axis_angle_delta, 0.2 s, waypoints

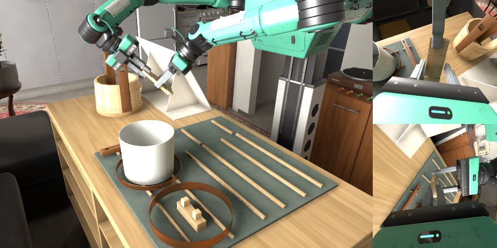R 626 -177 241, -61 41 -68, -48 49 73, 10. L 588 -148 205, 48 -49 -73, -71 -70 0, 51. Base. Camera 1166 650 541, -59 -67 -45, -75 66 0

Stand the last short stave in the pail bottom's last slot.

right position: 0.1 -0.2 0.1; gripper: 0.0
left position: -1.2 1.5 1.7; rotation: 0.51 0.57 0.65 0.8
base: 0.0 0.0 0.0
